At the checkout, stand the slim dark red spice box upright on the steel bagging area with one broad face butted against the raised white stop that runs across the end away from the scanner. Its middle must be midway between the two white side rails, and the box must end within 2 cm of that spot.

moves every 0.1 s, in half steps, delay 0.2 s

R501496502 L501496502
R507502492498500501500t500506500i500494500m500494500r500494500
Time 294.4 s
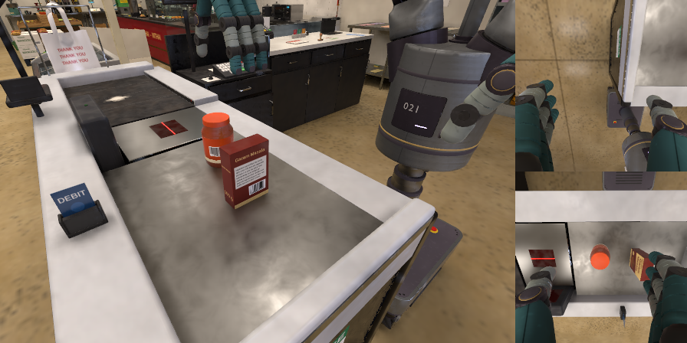C534 R472530434500600500562500421201t500381732i537616735m500616735r463616735e549403507 L584538313499600500438500579202t500620732i537383734m500383734r463383734e655396383

R511510475498500504500t500511500i500489500m500489500r500489500
R520522454498500504500t500511500i500489500m500489500r500489500
R527530436496500505500t500509499i500489499m500489499r500489499
R531538422495500507500t500507499i500489499m500489499r500489499 L503498501
R534540418495500507500t500506500i500489500m500489500r500489500
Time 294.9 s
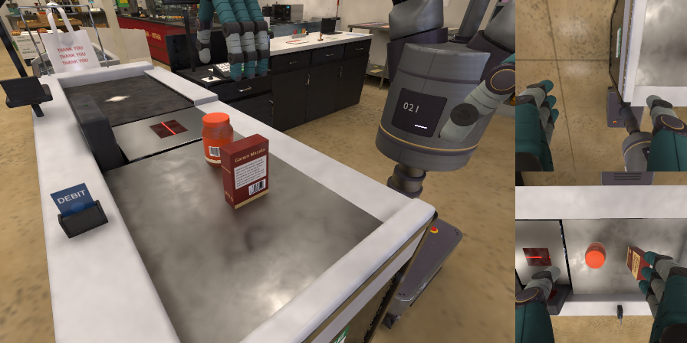C534 R476535425498600498561500421180t500394732i537602735m500602735r463602735e549404503 L584538313500600500438500579202t500620732i537383734m500383734r463383734e655396383

R534540416495500507500t500507500i500488500m500488500r500488500
R533540414492500507500t500508500i500487500m500487500r500487500
R533542414492500507500t500509500i500488500m500488500r500488500
R532542415493500508500t500509499i500488500m500488500r500488500
R529536423493498508500t500509499i500488500m500488500r500488500
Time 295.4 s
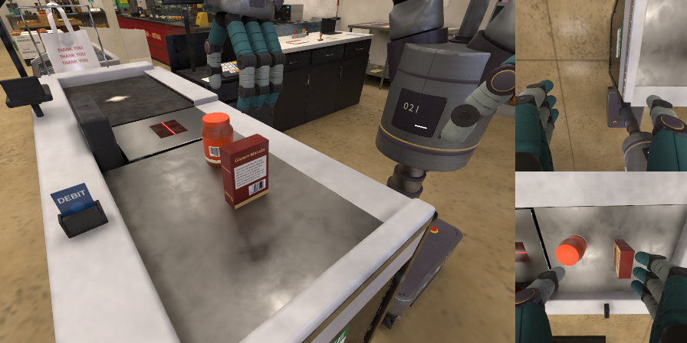C534 R483547402493600495561500420149t500405732i537582734m500582734r463582734e549409488 L584538313499600500438500579202t500620732i537383734m500383734r463383734e655396383

R526530437492498507500t500510500i500488500m500488500r500488500
R519520457492500507500t500511500i500488500m500488500r500488500 L500496504
R511512475492500507500t500512500i500489500m500489500r500489500
R506504490t500512500i500495500m500495500r500495500
Rt500512500i500496500m500496500r500496500
